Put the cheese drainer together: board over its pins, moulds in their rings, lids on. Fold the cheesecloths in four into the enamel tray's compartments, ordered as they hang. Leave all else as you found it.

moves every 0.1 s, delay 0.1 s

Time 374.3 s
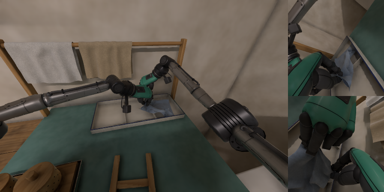C533 R505583383504596527400506494000t515539625i525549625m507550626r490543556l478542551e558553300 L503583358508590543405519477000t513460625i525451625m506447626r490457556l478458551e409542282 E494526

R491501496498499499500r499499501l501499501 L487503498
R490502496498499498500 L487504497499499501500
R491501496498499498500 L488503497498499501500
R492501496498499499500r500500501l500500501 L488503498
R493501496498499499500 L490502498
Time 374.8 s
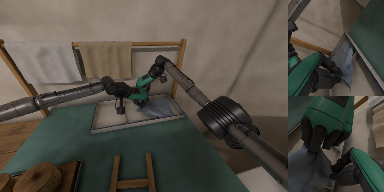C533 R500584381506597523401508492000t514537625i524548625m506549625r489542557l478541552e554551301 L497585357506591542405518475000t513460625i525451625m506447626r490457556l478458551e406542280 E494526

R495501498 L492502499
R496500499 L495501500499499500500
L497501500
hold
hold
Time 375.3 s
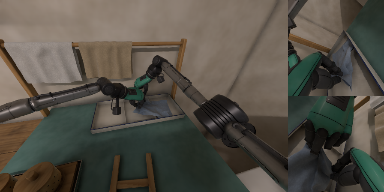C533 R498584380507597522401509491000t514537625i524548625m506549625r490543558l478541552e551550301 L493586357505591540405517474000t513460625i525451625m506447626r490457556l478458551e404543279 E494526

hold
R501499500 L501499500
R504498500 L504498500
R507497501500500501500 L507496500500501500500
R510496502500501502500 L511494501e508494505
R513494504500502503500 L515493503
